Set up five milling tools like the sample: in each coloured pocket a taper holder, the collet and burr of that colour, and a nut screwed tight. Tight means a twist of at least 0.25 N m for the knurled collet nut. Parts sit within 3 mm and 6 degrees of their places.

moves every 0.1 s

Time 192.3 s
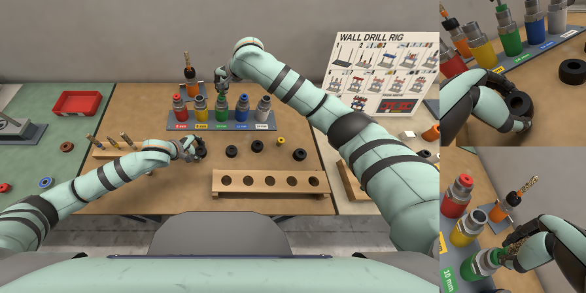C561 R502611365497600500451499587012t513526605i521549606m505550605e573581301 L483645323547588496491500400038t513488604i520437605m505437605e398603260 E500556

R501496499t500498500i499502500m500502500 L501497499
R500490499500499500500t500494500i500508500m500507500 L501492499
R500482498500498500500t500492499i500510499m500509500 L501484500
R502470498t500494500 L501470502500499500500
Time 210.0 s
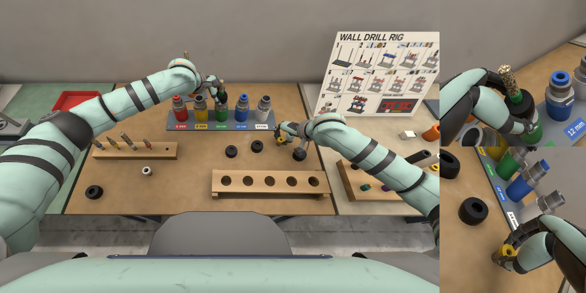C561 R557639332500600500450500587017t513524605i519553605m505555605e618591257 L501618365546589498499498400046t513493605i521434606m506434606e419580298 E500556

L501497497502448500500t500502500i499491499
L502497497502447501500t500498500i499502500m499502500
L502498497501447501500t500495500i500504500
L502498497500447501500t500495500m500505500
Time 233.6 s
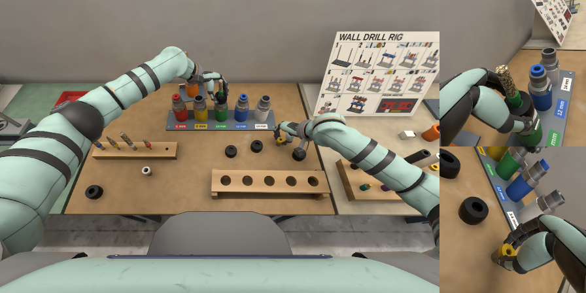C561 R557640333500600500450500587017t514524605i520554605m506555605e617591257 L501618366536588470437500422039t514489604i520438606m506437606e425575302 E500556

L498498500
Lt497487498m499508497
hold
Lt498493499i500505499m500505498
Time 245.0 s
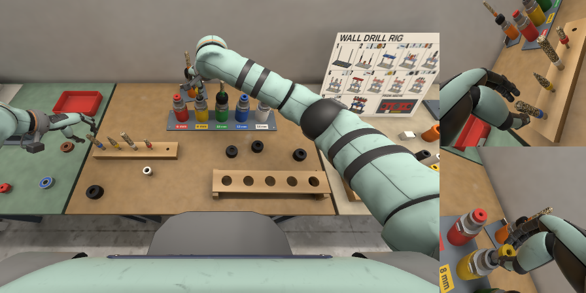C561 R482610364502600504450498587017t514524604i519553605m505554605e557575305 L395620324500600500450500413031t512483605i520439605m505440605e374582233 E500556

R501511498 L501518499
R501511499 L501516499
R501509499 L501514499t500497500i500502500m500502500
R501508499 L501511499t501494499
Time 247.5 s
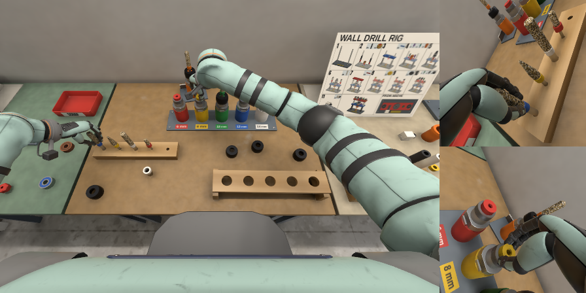C561 R482617364502600504449498586018t513524604i520553605m505555605e556578303 L395627324500600500450500413007t513470604i521450605m504450605e377587232 E500556

Rt500499500i500501500m500501500 L501466499
Rt500499500i500501500m500501500 L504453500
R501497499t500499500i500502500m500502500 L512445503
R501496499t500498500i500503500m500502500 L523443506
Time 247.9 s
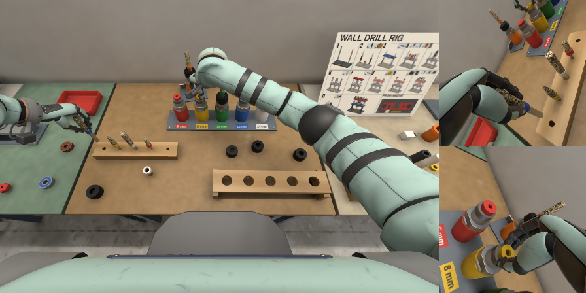C561 R482616364502600504448498586022t513522605i520555605m506557605e557578304 L399607325500600500450500413007t513470604i521450605m504450605e372577235 E500556

R502490499500501500500t500493499i500507500m500506499 L537442511e492468529
R504482498500502500500t500492499i500508500m500508499 L549442515e497469540
R513467495t500493500i500507500m500507500 L556446517e502470547
R524455491 L558452517e509476552
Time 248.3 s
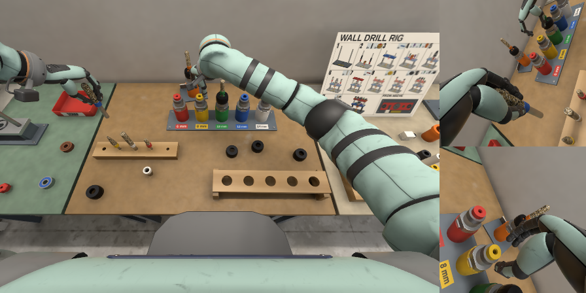C561 R486605363502600504450498587037t513514604i520564605m506564605e559575305 L420583332499600499450499413007t513470604i521450605m504450605e370562251 E500556

R539457486t500499500i500502500 L559465517e517489554
R551466482499500500500 L559479517
R557480479 L560489517
R560492478 L560495517
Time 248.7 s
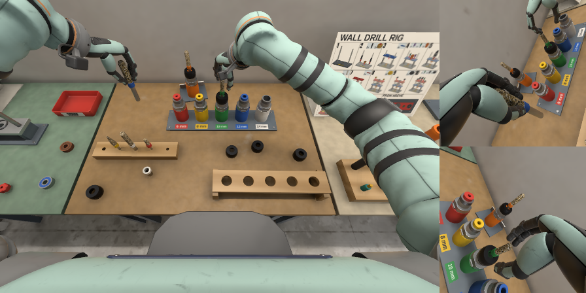C561 R507594355501600504450497587039t513514604i520565605m506565605e579573303 L445576340500600499451499413007t513470604i521450605m504450605e379559274 E500556

R561497478498500500500 L560497517e539508547
R561498478 L560498517
R561499478498500500500 L560498518
R561499478e548499463 L560498517
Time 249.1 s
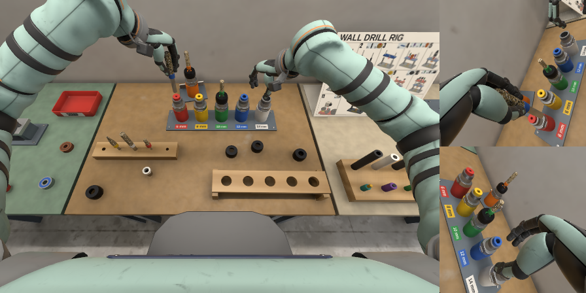C561 R534593346500600503450498587039t513514604i520565605m506565605e603573291 L471576348500600499451499413007t513470604i521450605m504450605e396560293 E500556

R561499477e545497459 L560498516
R560500477498500500500e543492456 L559498517
R560500478e539488453 L559501517
R559500478e534486450 L558505517
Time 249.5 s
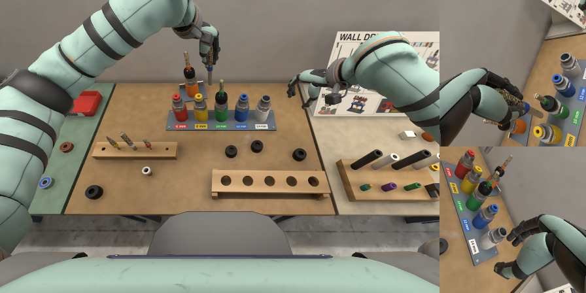C561 R560593337500600502450499587039t513514604i520565605m506565605e622570271 L496577357500600499451499413007t513470604i521450605m504450605e419559305 E500556

R555507479e527489451 L558515516
R548514482499500500500e518494457 L555526515t502485495i497510497m501508496
R534515487e510499469 L545533513
R520513492 L534534510
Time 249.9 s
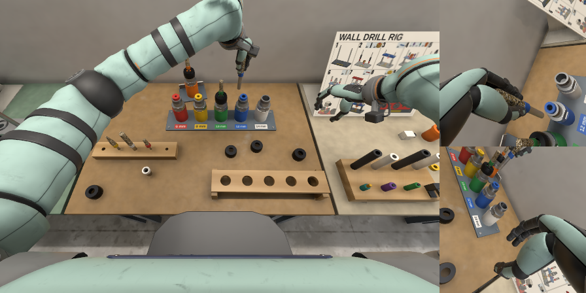C561 R578600331499600501450499586039t513514604i520565605m506565605e630567252 L518589364500600499451499413008t513470605i520450606m506451605e441561309 E500556

R508507496 L520528506
R501501498 L509517502
L502507499
L500501498
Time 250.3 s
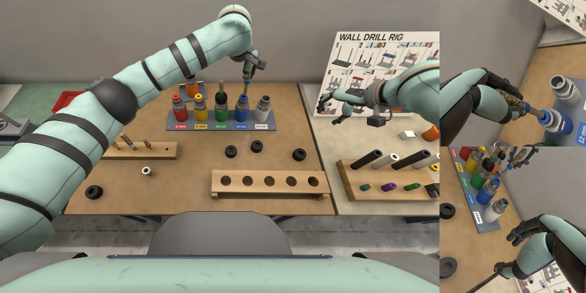C561 R580601330500600500450499587039t513514604i520565605m506565605e631568249 L522596365500600500450500413008t513471605i520450606m506451605e447565307 E500556

hold
hold
hold
hold
R498498499 L498498499
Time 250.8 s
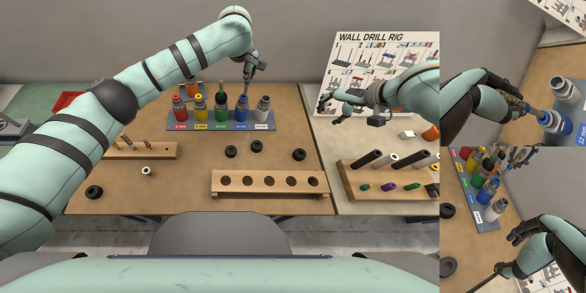C561 R580601330500600500450500587039t513514604i520565605m506565605e631567249 L522596365500600500450500413008t513471605i520450606m506451605e447565307 E500556

R497498499 L496498499
R497498499
hold
hold
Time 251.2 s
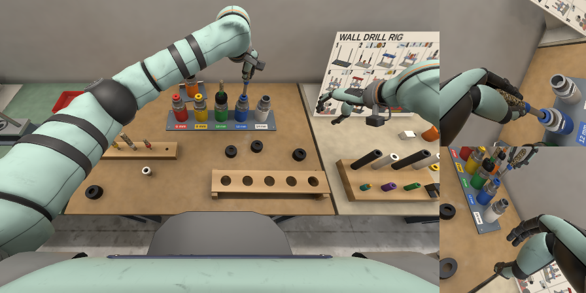C561 R579601330500600500450500587039t513514604i520565605m506565605e631568250 L522596365500600500450500413008t513471605i520450606m506451605e447565307 E500556

hold
L498498498503500499500
L497500496506500498500
L497502496
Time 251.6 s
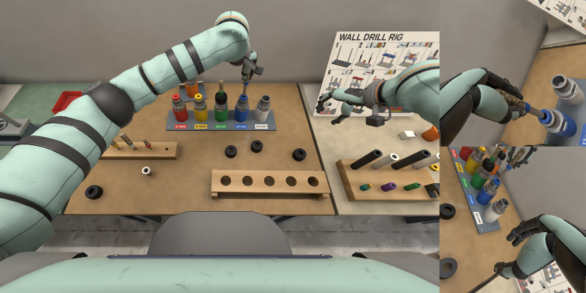C561 R579601330500600500450500587039t513514604i520565605m506565605e631568250 L521597364502600505450505413008t513471605i520450606m506451605e445567307 E500556

L498503498
L499503499501500500500
L499503499
L499503499
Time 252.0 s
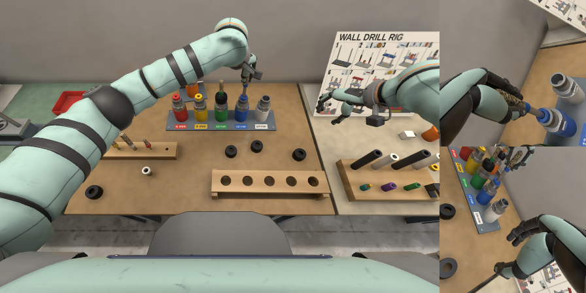C561 R579601330500600500450499587039t513514604i520565605m506565605e631568250 L521599365502600506450506413008t513471605i520450606m506451605e444569307 E500556

L499504499
L499504498
L499503498
L499503499
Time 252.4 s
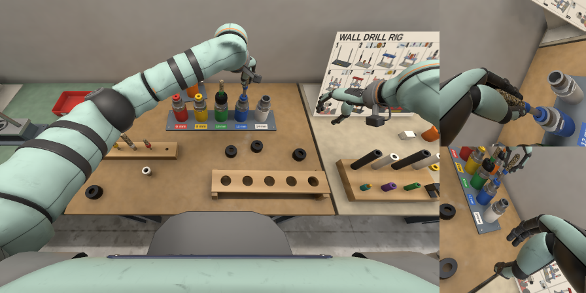C561 R579601330500600500450500587039t513514604i520565605m506565605e631568250 L521602365502600506450506413008t513471605i520450606m506451605e444570306 E500556

L499504499
L499504498
L499503498
L499503499
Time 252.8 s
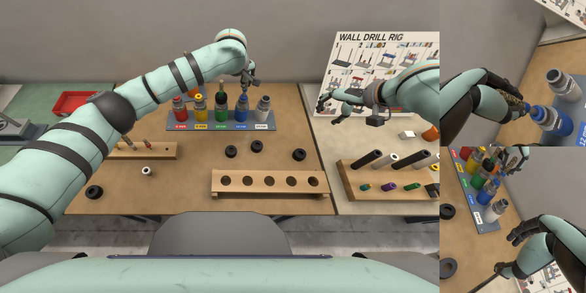C561 R579601330500600500450500587039t513514604i520565605m506565605e631568250 L521604364502600506450506413008t513471605i520450606m506451605e444571306 E500556

L499503499
L499503498
L499504498
L499503499
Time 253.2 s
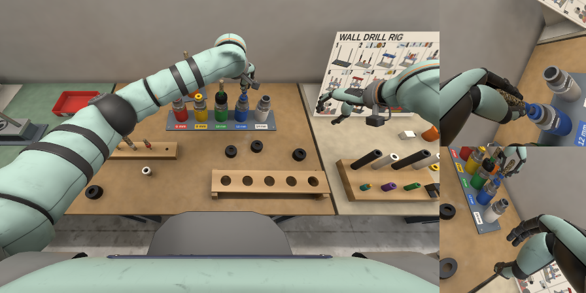C561 R579601330500600500450500587039t513514604i520565605m506565605e631568250 L521607364502600506450506413008t513471605i520450606m506451605e444572305 E500556

L499502499
hold
hold
L498498499500501500500t501486495i498509496m499507496
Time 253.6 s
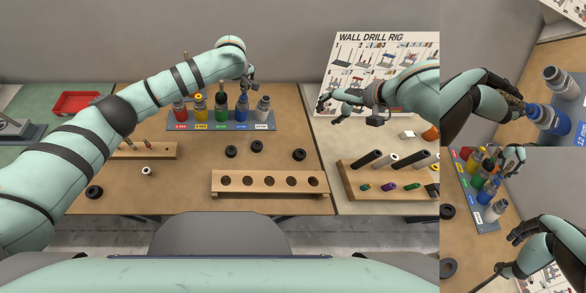C561 R579601330500600500450500587039t513514604i520565605m506565605e631568250 L521607364502600506450506414008t513471605i520450606m506451605e444573305 E500556

L498499499500502500500t501493498i499504498m500503498
L499498499t500501500i500499500m500499500
R498499499
R492499497500499500500 Lt500502500i500498500m500498500
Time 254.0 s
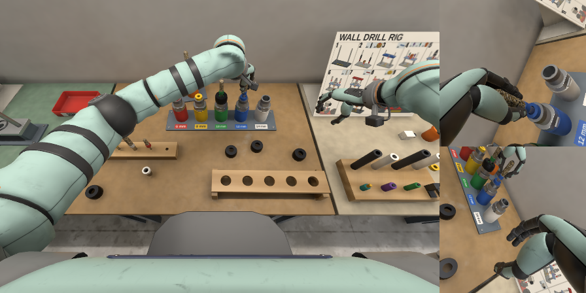C561 R578601330500600500450500586039t513514604i520565605m506565605e631568250 L521607365502600506449506414011t513473605i521448606m506449605e444573305 E500556

R483498495500498500500 L499496499t500502500i500498500m500498500
R468498493500496500500 L499490499500499500500t500504500i500496500m500496500
R453498491500493500500 L498482498500498500500t500509500i499492500m500491500
R444498489500492500500e484516531 L497471498
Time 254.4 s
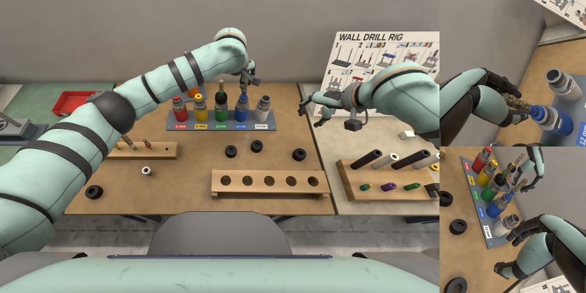C561 R562601327500600500443500582039t513514604i520565605m506565605e629570256 L521602364502600506450506413023t513478605i520443606m506443605e444571306 E500556

R439498487500492500500e478519536 L495463498
R437498487500491500500e473518539 L485470494
R436498487500491500500e468516541 L473481489
R436498486500491501500e463515541 L458491485499500500500
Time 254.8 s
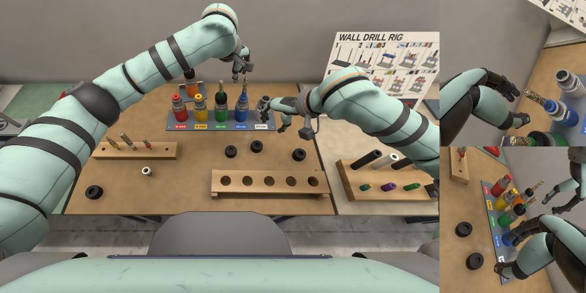C561 R535601321501600500433500574039t513514604i520565605m506565605e617578273 L513591361502600506450506413030t513482605i520439606m506439605e437567307 E500556

R436497487500491501500e458514539 L447497481
R436498487500491501500e453512537 L441499479
R437498487500491500500e450509533 L439499477498500501500
R438498486500491500500e447507530 L440500477
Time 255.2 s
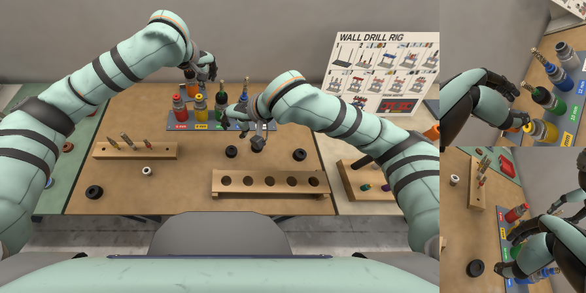C561 R507601316501600500423501564039t513514604i520565605m506565605e597582290 L488591352502600505450505413030t513482605i520439606m506439605e414570301 E500556

R438498486500491501500e446505525 L440499478498500501500
R438501487500491501500e445505518 L440500478
R438505487500491501500e444506511 L440500477498500501500
R439517487500491501500e446512502 L441499477
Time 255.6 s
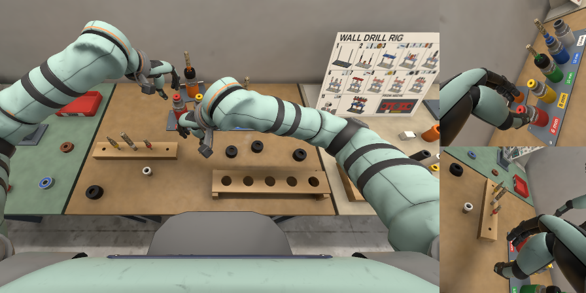C561 R479604310501600500415501553039t513514604i520565605m506565605e572584299 L462591342501600504450504413030t513482605i520439606m506439605e391568286 E500556

R439529487500491501500e448518494 L441500478498500500500
R439539487500491501500 L441505478
R440545488500491502500 L441511478498500501500
R445545489501492502500 L441523478498500501500
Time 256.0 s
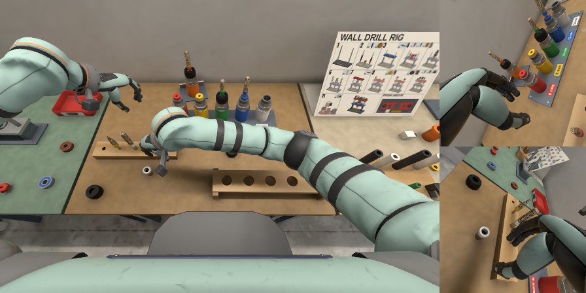C561 R452621305502600499408502540039t513514604i520565605m506565605e548590295 L435595333501600502450503413030t513482605i520439606m506439605e374562263 E500556

R452542490501493502500e460498489 L442535478498500501500
R466531493500495502500e472487498 L447540479
R481518497500498502500e483488502 L454539482499500501500e493503463
R493508500500499502500e492494501 L468529487
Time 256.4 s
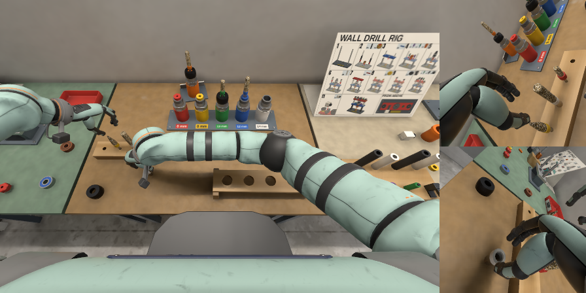C561 R439633302501600500406501534039t513514604i520565605m506565605e535587293 L415611326501600501450501414030t513482605i520439606m506439605e368561242 E500556

L481517492
L492507496
hold
L501498499
hold
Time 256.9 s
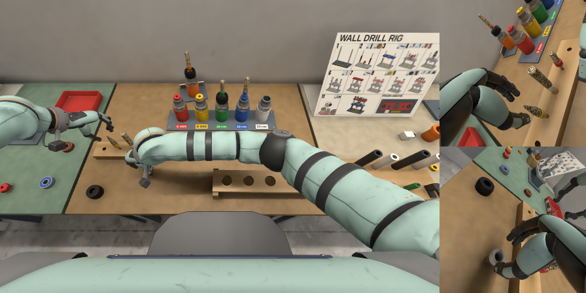C561 R439634303500600500406500534039t513514604i520565605m506565605e535587293 L409616324500600500450500413030t513482605i520439606m506439605e368562238 E500556

hold
hold
L502498499
R503499499 L504498499
hold
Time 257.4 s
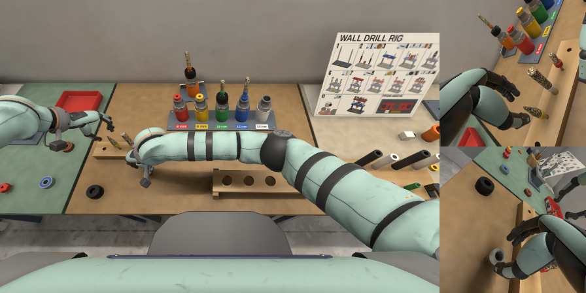C561 R439634303500600500406500534039t513514604i520565605m506565605e535587293 L410616324500600500450500413030t513482605i520439606m506439605e368562238 E500556

hold
L501498499
hold
R501499499 L501501499
R501505499e498496503 L501511499
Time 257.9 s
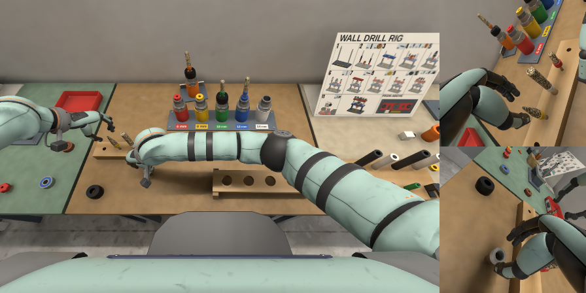C561 R439635303500600500406500534039t513514604i520565605m506565605e535587293 L410617324500600500450500413030t513482605i520439606m506439605e368562239 E500556

R501511498t500502500i500498500m500498500e497493504 L501520499
R501511499t500505500e497494503 L501521499
R501507499t500502500e497496501 L501519499
R501503499t500505500i500498500m500498500e498499500 L501517499
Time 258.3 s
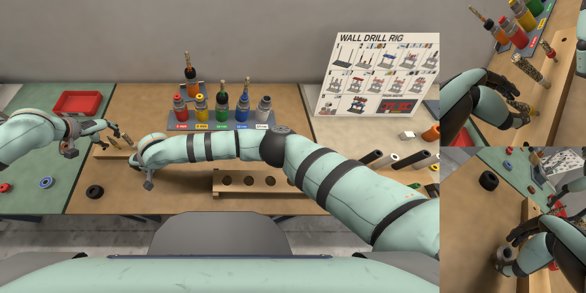C561 R439640303500600500406500534034t513517604i520563605m505563605e535585294 L410627324500600500450500413030t513482605i520439606m506439605e369569238 E500556

Rt500499500i500500501m500499500 L501515499t500498500i500501500
L501513499t500493499i500503500m500502500
Rt500502500i500498500m500497500 L502509499t500495500i500504500m500503500
Rt500504500i500493499m500495500 L501504499t500494500i500506500m500505500
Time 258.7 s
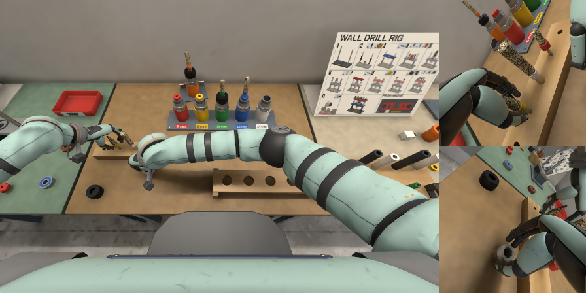C561 R439640303500600500406500534031t513517604i520562606m505561605e534585294 L410633324500600500450500413023t513477605i520442606m506441605e371574238 E500556

Lt500496500i500506500m500505500
Rt500504500i500495500m500495500 Lt500496500i500506500m500505500
Rt500504500i500496500m500495500 Lt500495500i500506500m500505500
Ri500496500m500495500 Lt500495500i500506500m500505500
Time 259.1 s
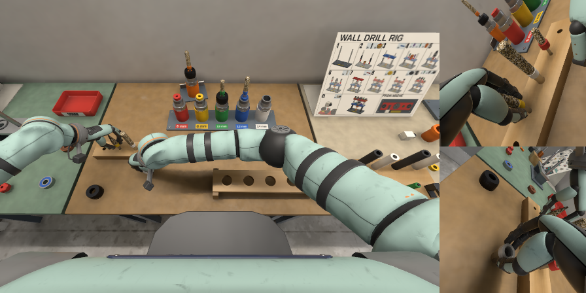C561 R439640303500600500406500534021t513521604i520555605m505555605e534585294 L410633324500600500450500413013t513474605i520449606m506447605e371574238 E500556

Rt500499500i500495500m500495500 Lt499500500i500502499m500505500
Rt499500500i500499500m500499500 L501499499m500505500
Rt500508498i500499499m500498498 Lt500492498i499505498m500501499
Rt501516496i499497499m500496498 Lt501485495i499507498m500502498
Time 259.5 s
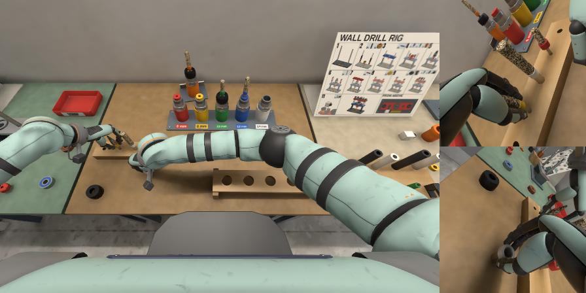C561 R439640303500600500406500534020t513522604i520553605m506554605e534585294 L410633324500600500450500413011t512474605i520450605m506450605e371574238 E500556

R502497499t502519495i499494498m499493497 L501496499t502484495m499503498
R503490500t501516495e500489507 L501489499i499508498
R507480503t501515496i499492498m499490497e505483513 L502479499m499505497
R517466509500501500500e516483516 L506464502i498509497
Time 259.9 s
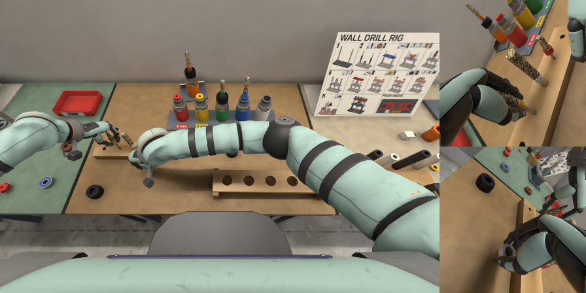C561 R441634304500600500406500534017t513524604i520553605m505554605e536581297 L411627324500600500450500413009t512472604i521450606m505450605e370571238 E500556

R528454515500502500500 L514450506t502487496i498510497m500506498
R540447522500503500500m500491496 L527443513t503485495m500506498
R548444527500503500500 L538443520t503483494i498511496
R551443529500504499500 L547450526i497511496m500506497
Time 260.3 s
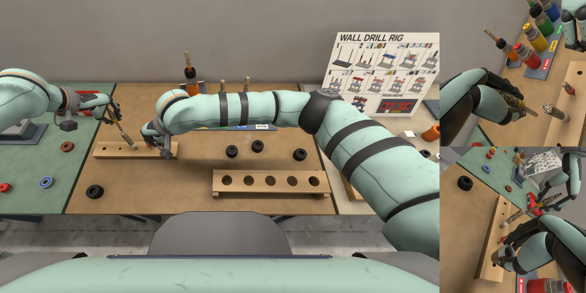C561 R459611315499600501408499539017t513523604i520552605m505554605e552570307 L423603331500600500450500413008t512471604i521451606m505450605e369561249 E500556

R552443530499504499500 L553461529
R552445530499503499500 L555476530500500500500e528515558
R552448530500503499500 L555488530e535518556
R552458529500504499500 L556494529e539516551
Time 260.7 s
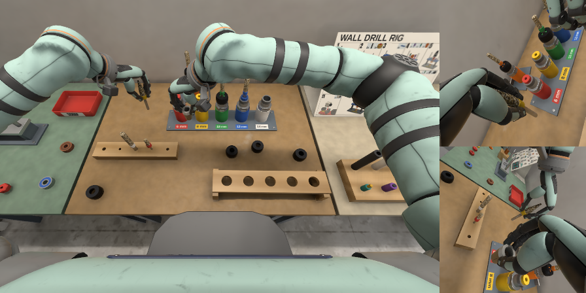C561 R481588328500600500410500544017t513523604i520552605m505554605e573554309 L447595345500600499450499413009t513472604i520451606m505450605e380566273 E500556

R553472529500504499500 L556497528
R553485530500504500500 L556498529
R553494530500504500500 L554499529
R553498530500504499500 L550503527
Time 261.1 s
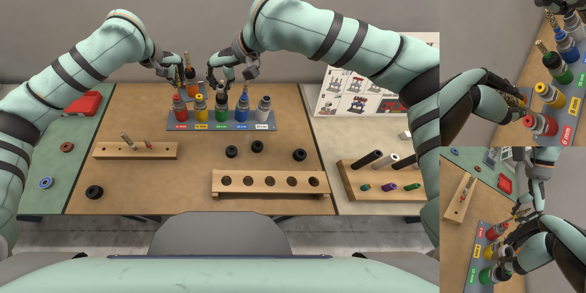C561 R504583341500600500413500549017t513523604i520552605m505554605e590550304 L470595358499600499450499413009t513472604i520451606m505450605e400569293 E500556

R552500529500503499500 L543506522
R551507529500503500500 L529510515
R550516529500504500500 L516511508
R549527528500504499500 L507506503
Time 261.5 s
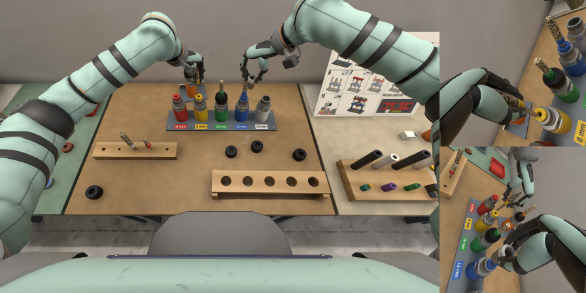C561 R526589355499600500416500554017t513523604i520552605m505554605e601553297 L482599365499600499450499413009t513472604i520451606m505450605e413571300 E500556

R546536526500504499500
R539539522501503499500
R528535516501502500500
R516525509 L499499499
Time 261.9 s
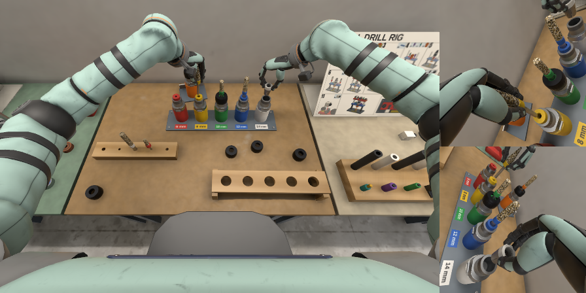C561 R542605364499600500418500557017t513523604i520552605m505554605e605562293 L482600365500600500450500413009t513472604i520451606m505450605e413571300 E500556

R506515503500501499500
R501506500
hold
hold
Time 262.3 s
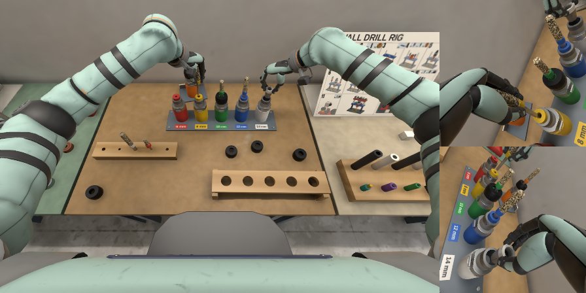C561 R543608365500600500418500557017t513523604i520552605m505554605e605564293 L482600365500600500450500413009t513472604i520451606m505450605e414571300 E500556

hold
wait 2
R498497498 L498498499
hold
L498499498
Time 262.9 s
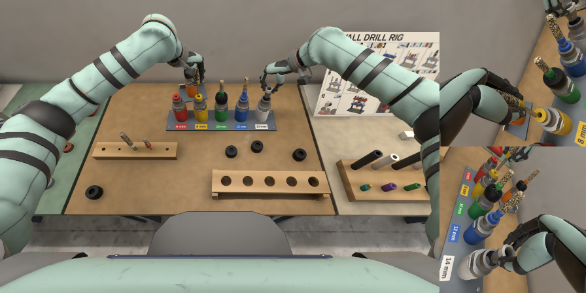C561 R543608365500600500418500557017t513523604i520552605m505554605e604564293 L482600365500600500450500413009t513472604i520451606m505450605e413571300 E500556

Lt503483494i497512495m500505498
hold
L500498499
R499499498501500501500 L499498498501500497500
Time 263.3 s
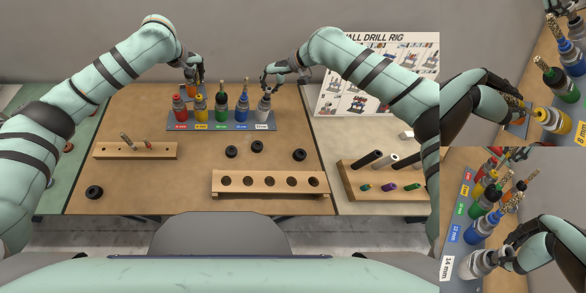C561 R543608365500600500418500557017t513523604i520552605m505554605e604564293 L481600365500600500450500413009t513472604i520451606m505450605e413571299 E500556

R499500497502500502500 L498498497501500492500
R500501496 L497498497501500492500
R500503497 L498498498
R500504499 L499500498500500499500
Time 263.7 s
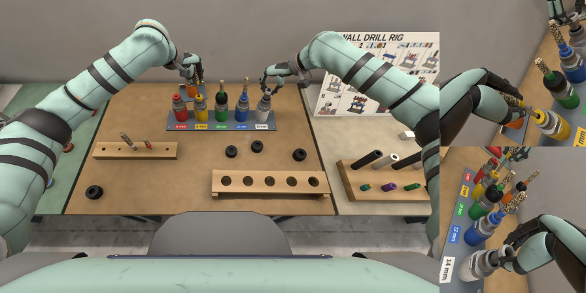C561 R543610364498600501418498557017t513523604i520552605m505554605e606566292 L481600364509600501451506413009t513472604i520450606m505450605e410574297 E500556

R500504499 L500500499
R500504499
R499504499 L500499499
R499504499 L500500498
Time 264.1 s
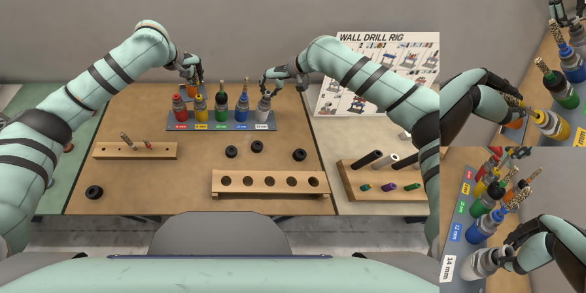C561 R543612364498600501418498557017t513523604i520552605m505554605e605567292 L481601364509600501451505413009t513472604i520450606m505450605e410574297 E500556

R499504498 L500501498
R500503498 L500501499
R500503499 L499501499
R500504499 L499502498
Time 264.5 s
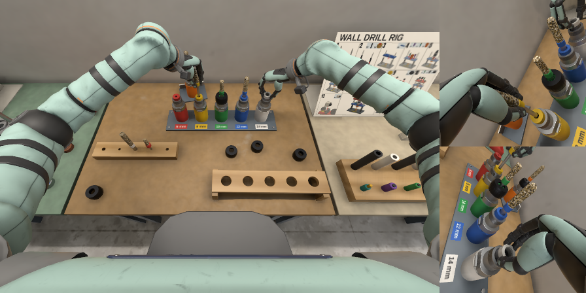C561 R543615364498600501418498557017t513523604i520552605m505554605e605568291 L481602364509600501451505413009t513472604i520450606m505450605e410575297 E500556

R500504499 L500502498
R500502499501500500500 L500502499
L500503499
L500504499
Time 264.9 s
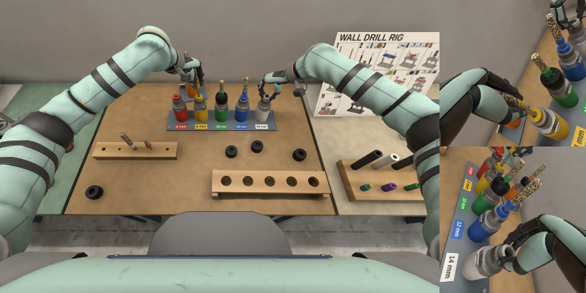C561 R543616364498600502418497557017t513523604i520552605m505554605e605569291 L481604364509600501451505413009t513472604i520450606m505450605e411576296 E500556

L499504499
L499504498
L500504498
L500504499
